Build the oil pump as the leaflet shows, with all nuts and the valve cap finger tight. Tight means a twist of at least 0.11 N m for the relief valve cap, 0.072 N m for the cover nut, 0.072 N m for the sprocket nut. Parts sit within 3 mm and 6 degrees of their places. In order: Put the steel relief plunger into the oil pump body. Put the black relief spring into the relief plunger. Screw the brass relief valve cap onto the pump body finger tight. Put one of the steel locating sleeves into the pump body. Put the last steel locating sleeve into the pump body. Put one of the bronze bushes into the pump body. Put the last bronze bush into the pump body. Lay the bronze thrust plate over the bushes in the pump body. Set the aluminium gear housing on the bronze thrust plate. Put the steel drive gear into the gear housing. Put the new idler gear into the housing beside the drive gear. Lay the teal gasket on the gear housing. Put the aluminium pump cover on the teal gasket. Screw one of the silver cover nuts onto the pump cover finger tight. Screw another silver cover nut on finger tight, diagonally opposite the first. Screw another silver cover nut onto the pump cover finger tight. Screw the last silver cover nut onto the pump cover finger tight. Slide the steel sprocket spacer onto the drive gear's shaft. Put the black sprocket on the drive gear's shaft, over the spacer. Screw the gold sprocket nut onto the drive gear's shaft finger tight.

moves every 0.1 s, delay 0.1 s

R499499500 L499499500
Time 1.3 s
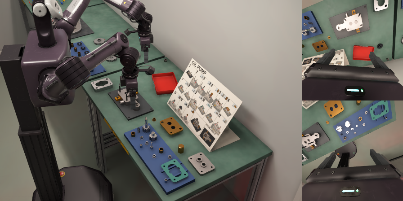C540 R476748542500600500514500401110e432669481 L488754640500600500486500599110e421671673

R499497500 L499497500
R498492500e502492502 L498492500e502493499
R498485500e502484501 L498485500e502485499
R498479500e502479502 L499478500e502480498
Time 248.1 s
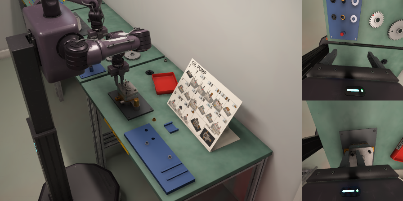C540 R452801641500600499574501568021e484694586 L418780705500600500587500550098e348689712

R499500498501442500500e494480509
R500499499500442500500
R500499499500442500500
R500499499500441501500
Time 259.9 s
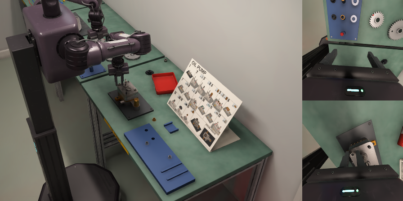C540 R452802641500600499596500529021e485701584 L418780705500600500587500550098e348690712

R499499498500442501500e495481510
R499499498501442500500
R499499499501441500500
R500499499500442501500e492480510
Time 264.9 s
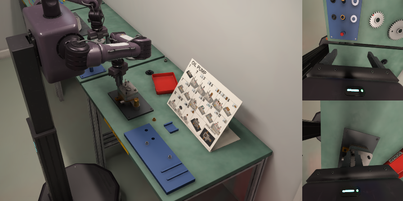C540 R452802641500600500580500560012e485706582 L418780705500600500587500550098e348689712

R499499498500557500500e499500502
R499499498500557500500e499501501
R499499498500557500500e499501501
R499499498500554500500e499504500
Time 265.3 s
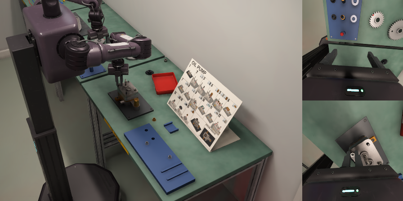C540 R452802641500600500599500488012e485706582 L418780705500600500587500550098e348689712

R499499498500534500500
R499499499500512500500
R499499499
hold
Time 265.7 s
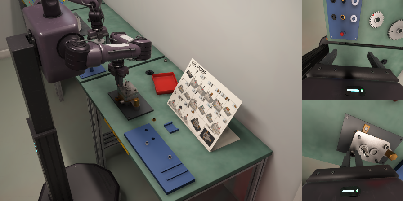C540 R452802641500600499581500441013e485707581 L418780705500600500587500550098e348689712

R499499499500501500510
R499499499500501500507
hold
hold
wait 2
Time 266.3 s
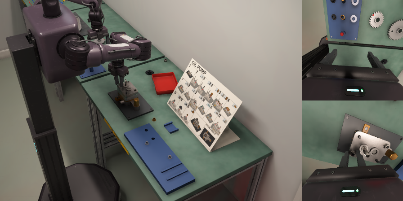C540 R452802641500600499581500441023e485707581 L418780705500600500587500550098e348689712

R500498498
R500494498500499500500
R500487498
R501478497500498500500e504484499
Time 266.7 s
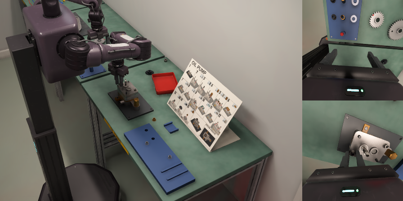C540 R452801641500600499581500441020e485707581 L418780705500600500587500550098e348689712

R503472493500497500500e506471499
R507474485500492500500e510467491
R512480476500486500500e512468483
R518490465500480500500e516476472
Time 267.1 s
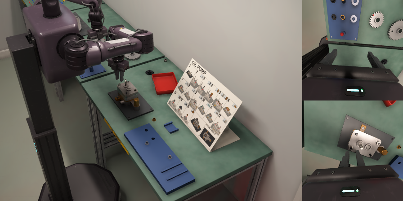C540 R454789637500600500586500449020e490693577 L418780705500600500587500550098e348690712

R523500458500475500500e516484465
R525506454500472500500
R526507453500471500503
R525508453500471501500
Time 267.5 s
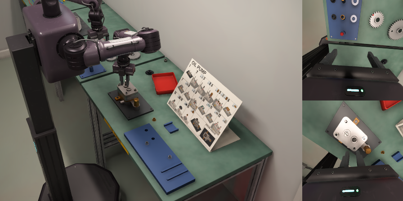C540 R464790619500600500599500486020e496687558 L418780705500600500587500550098e348689712

R525508453500471500500
R525508453500471500500e503490456
R525508453500471500500e500494454
R525508453500471500500e497505448
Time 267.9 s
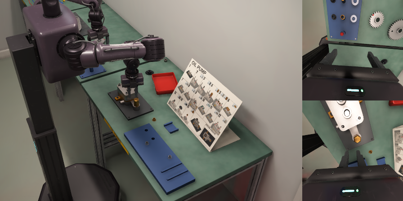C540 R476793598500600500595500530023e498684537 L418780705500600500587500550098e348689712

R525508453500471500500e492516443
R526508452500471500503e487517443
R526508452500471499500e484511449
R526508453500470499500e481508455 Le503497501
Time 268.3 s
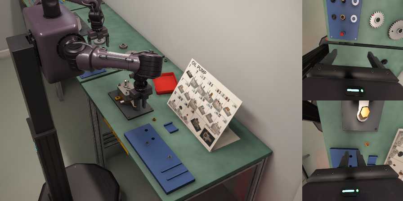C540 R488797578500600500573500568024e492690511 L418780705500600500587500550098e348689712

R525509454499470500500e480508460
R525508454500471500500e477507464
R526508453500471500500e478503469
R526508454500471499500e480502476
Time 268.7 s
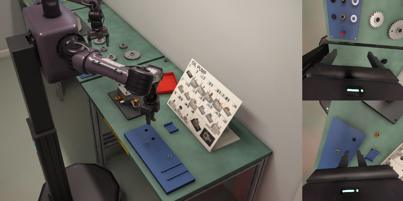C540 R499801557499600500536501593026e482693494 L418780704500600500587500550098e348689712

R525508454500470499500e481503479
R525508453500470500500e482503482
R525508454500471500500
R523510458500473500500
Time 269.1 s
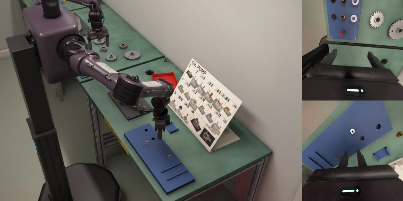C540 R511805536500600500492500600026e474694486 L418779704500600500587500550098e348689712

R519511463500476500500
R515511473500482499500
R510511482500488499500
R504509491
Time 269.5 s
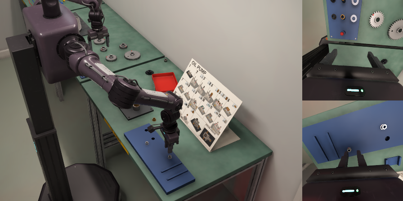C540 R519810522500600500461500592026e473694485 L418780704500600500587500550098e348689712

R500507497500498500500
hold
hold
R499499500
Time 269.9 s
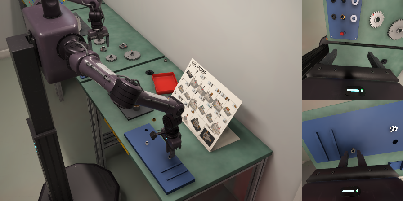C540 R519813520499600500458500591026e474695486 L418780704500600500587500550098e348689712

hold
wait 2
R499500501
hold
hold
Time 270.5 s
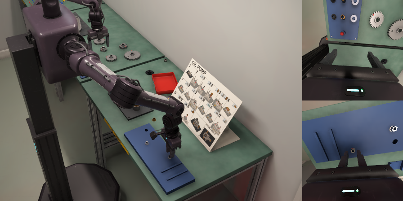C540 R520813520500600500458500591026e474695486 L418780704500600500587500550098e348689712

hold
R499501501500500499500
R498504501
R498508501
R499510501500499500500
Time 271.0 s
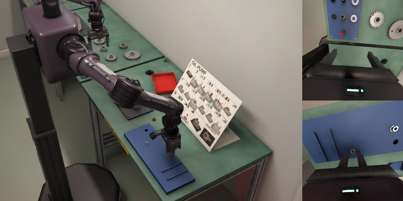C540 R519815521500600500458500591026e475695487 L418780704500600500587500550098e348689712

R499509501
R499507500
hold
hold
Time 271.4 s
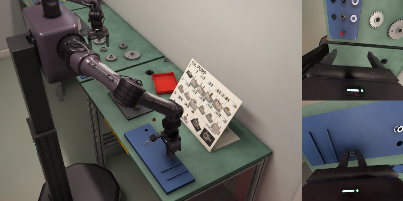C540 R519819521500600500457500590026e477696489 L418780704500600500587500550098e348689712

R498499499500500500473
hold
R499499500
hold
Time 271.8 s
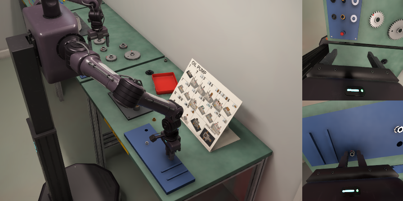C540 R519819521500600500457500590026e477696489 L418780704500600500587500550098e348689712

hold
hold
hold
hold
R498494501
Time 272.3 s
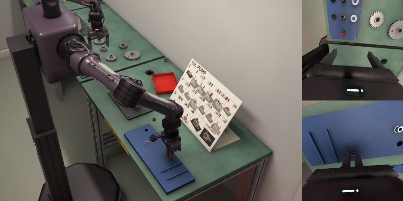C540 R519818521500600500457500590012e477696489 L418780704500600500587500550098e348689712

R497488503500498499500
R493483511500492499500
R488481520500486500500
R482482530500479501500
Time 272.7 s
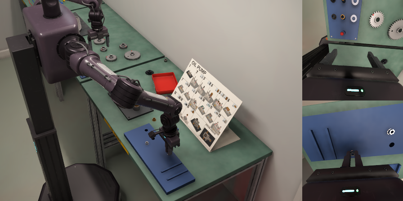C540 R517813524501600500449501586012e475695487 L418780704500600500587500550098e348689712

R477485539500473500500
R474488545500469500500
R472490548500467500500
R472491548500466500500
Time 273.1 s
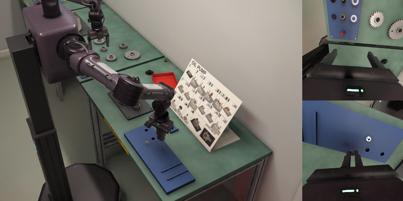C540 R506806545501600500414501552012e478695490 L418780704500600500587500550098e348689712

R472491547500466501500
R472491547500466501500
R472491547500466500500
R472491547500467500500e524498542
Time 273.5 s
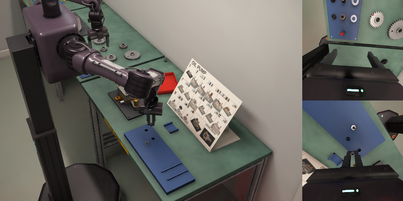C540 R496803564500600500400500508012e485695499 L418780704500600500587500550098e348689712

R472491547500467500500e523495548
R472490547500467500500
R472490547500466500500
R472491546500466500500
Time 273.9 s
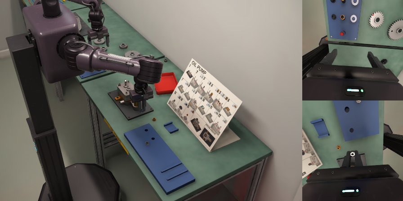C540 R482799588501600500413500451012e497694525 L418780705500600500587500550098e348689712

R473491547500467500500
R473491547500467501500
R473492545500467501500
R475494542501470500500
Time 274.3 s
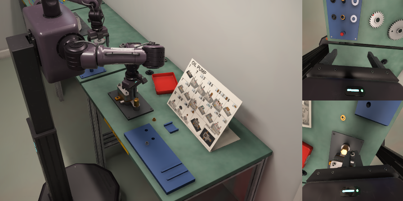C540 R470795609500600499449499414012e498693550 L418780705500600500587500550098e348689712

R478497536501474500500
R485502525500481500500e491497535
R490506515500488500500e493500523
R495506507501494500500
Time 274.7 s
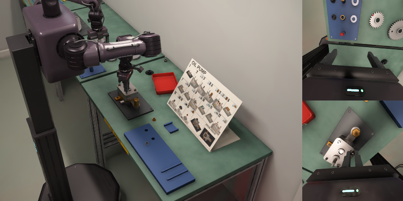C540 R463796622500600499477499403012e495692565 L418780705500600500587500550098e348689712

R499505500
hold
R500501498
hold
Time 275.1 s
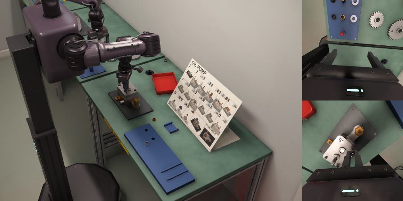C540 R463797622500600500479500402012e494693566 L418780705500600500587500550098e348689712

hold
hold
hold
hold
R500500497
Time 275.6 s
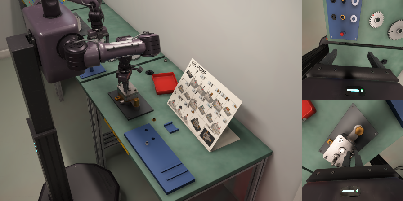C540 R463798623500600500478500402012e494693566 L418780705500600500587500550098e348689712

hold
R500499498
hold
hold
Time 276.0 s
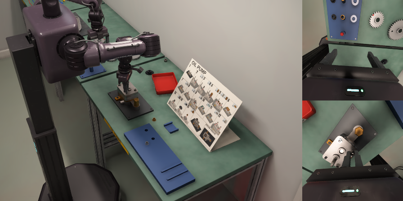C540 R463798622500600500478500402012e494693566 L418780705500600500587500550098e348689712

hold
R499501499
R499502498
R499504498
R499505499
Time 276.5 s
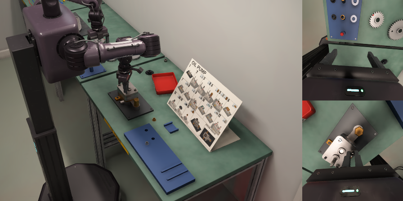C540 R463799622500600500478500402012e494694566 L418780705500600500587500550098e348689712

R499505499
R500504498
R500503498
hold
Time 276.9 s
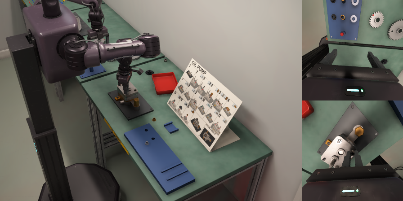C540 R463800622500600500478500402012e494695566 L418780705500600500587500550098e348689712

hold
R500502499500525501500
R500502499500550501500
R500502499500558500500
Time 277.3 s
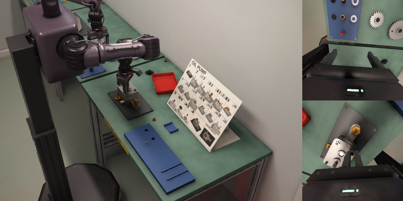C540 R463800622500600500445500417012e494698565 L418780705500600500587500550098e348689712

R500502499500558500500
R500502499500559500500
R500502499500559500500e499509498
R500502498500559500500e499504500
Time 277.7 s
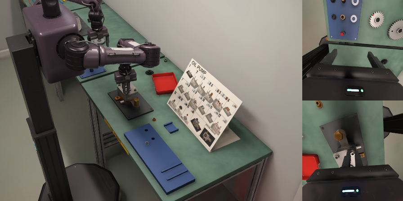C540 R463801622500600500402500480012e494704562 L418780705500600500587500550098e348689712

R500502498500559500500e500500500
R500502498500559500500e499501502
R500502498500559500500e499501502
R500502498500559500500e499503501
